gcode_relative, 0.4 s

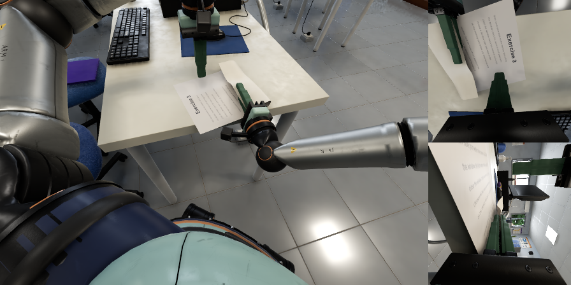R 489 170 759, 74 67 0, 10 -10 99, 2. L 449 270 803, 1 3 -100, -70 71 1, 0. Camera 102 35 1082, 49 27 -83, 49 -87 0

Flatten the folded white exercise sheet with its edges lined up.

T1 G91 G1 X0.0 Y-0.1 Z0.0 A0.0 B0.0 C0.0 S0.0
T2 G91 G1 X-4.5 Y-2.7 Z-20.6 A0.0 B0.0 C0.0 S0.2
